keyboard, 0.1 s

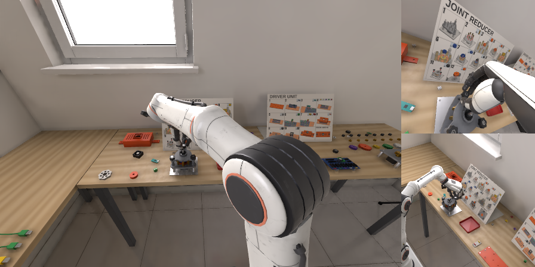R -87 471 604, -1 100 1, 47 0 88, 18, tips 21 48 177, 34 87 178, 9 86 178, -14 58 93, -30 55 85. Base. Camera 586, 0 56 83, 100 0 0

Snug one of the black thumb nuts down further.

> e2 x18 thumb 1 9 -4 index -1 -4 -2 middle 0 -4 -2 ring 0 0 -1
